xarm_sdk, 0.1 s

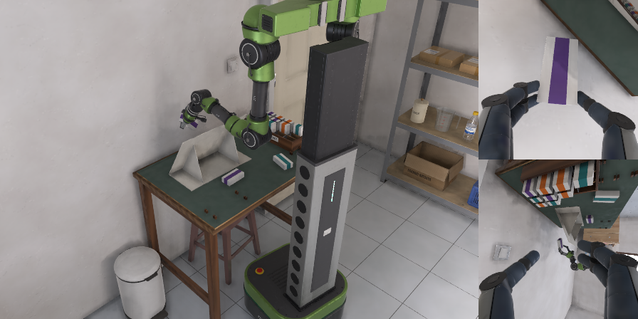R 431 -435 1146, 27 84 -47, -96 19 -22, 57, tips 0 -38 146, 12 37 147, -12 37 147. L 579 306 1098, 81 -17 -56, -31 69 -66, 49, tips 0 32 144, 12 -34 147, -12 -34 146. Base. Camera -1218 1221 2168, 68 -48 -55, -57 -82 0
right.set_servo_cartesian([431.3, -434.6, 1146.4, -155.2, 59.1, -79.3])
right.set_gripper_position(385)
right.move_thumb(0.0, -37.5, 145.7)
right.move_index(11.5, 36.8, 146.6)
right.move_middle(-11.5, 36.7, 146.7)
left.set_servo_cartesian([578.6, 305.7, 1098.1, -130.3, 30.4, -124.9])
left.set_gripper_position(328)
left.move_thumb(0.0, 32.1, 144.4)
left.move_index(11.5, -33.6, 146.5)
left.move_middle(-11.5, -33.6, 146.4)
base.move(0.0, 0.0, 0.0)

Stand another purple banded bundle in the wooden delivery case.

right.set_servo_cartesian([431.3, -434.3, 1146.6, -155.2, 59.0, -79.3])
right.set_gripper_position(383)
right.move_thumb(0.0, -37.4, 145.8)
right.move_index(11.5, 37.1, 146.6)
right.move_middle(-11.5, 37.1, 146.7)
left.set_servo_cartesian([566.8, 231.1, 1120.2, -132.4, 42.7, -140.3])
left.set_gripper_position(228)
left.move_thumb(0.0, 5.8, 135.6)
left.move_index(11.5, -9.7, 140.5)
left.move_middle(-11.5, -9.7, 140.4)
